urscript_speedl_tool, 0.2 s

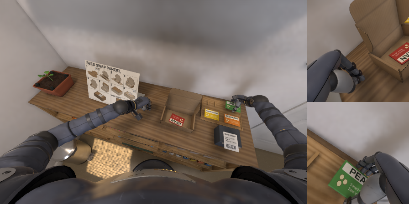R 588 675 425, 2 100 -2, 34 1 94, 72, tips 16 0 125, 21 91 127, 3 82 126, -13 84 122, -28 86 109. L -29 611 360, 29 95 8, -60 25 -76, 0, tips 12 -50 121, 21 -47 124, 5 -53 125, -13 -50 121, -28 -53 109. Base. Head 0 56. Camera 1549, 0 83 56, 100 0 0

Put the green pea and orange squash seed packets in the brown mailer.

speedl(in_tool([0.002, -0.004, -0.017, 0.00, 0.00, 0.00]), a=5) # right
rq_move(103) # right
set_thumb([0.000, 0.000, 0.000]) # right
set_index([0.000, 0.000, 0.000]) # right
set_middle([0.000, 0.000, 0.000]) # right
set_ring([0.000, 0.000, 0.000]) # right
set_little([0.000, 0.000, 0.000]) # right
speedl(in_tool([0.000, 0.000, 0.000, 0.00, 0.00, 0.00]), a=5) # left
rq_move(255) # left
set_thumb([0.000, 0.000, 0.000]) # left
set_index([0.000, 0.000, 0.000]) # left
set_middle([0.000, 0.000, 0.000]) # left
set_ring([0.000, 0.000, 0.000]) # left
set_little([0.000, 0.000, 0.000]) # left
set_base([0.000, 0.000, 0.00])
set_head([0.00, 0.00])
